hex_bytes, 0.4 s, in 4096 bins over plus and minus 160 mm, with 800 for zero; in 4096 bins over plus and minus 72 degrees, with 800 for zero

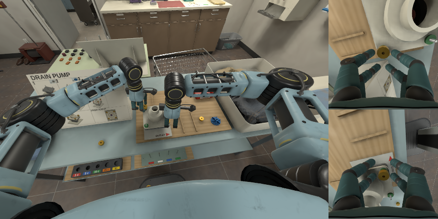R 32 462 261, 0 100 0, -8 0 -100, 31, tips 19 -24 131, 19 23 131, -19 25 131, -19 -24 131. L -123 463 350, 0 100 0, -9 0 -100, 33, tips 18 24 131, 19 -25 131, -19 -14 129, -19 13 129. Base. Head -9 54. Camera 582, 0 82 58, 100 0 0

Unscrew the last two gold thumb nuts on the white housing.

7A18BA7F4803801DB4B0D8008008008008008008007EC7F98008008008587457FC802806DAFB148007EA80080080C7FF8007D480C80082C80C800800800800800
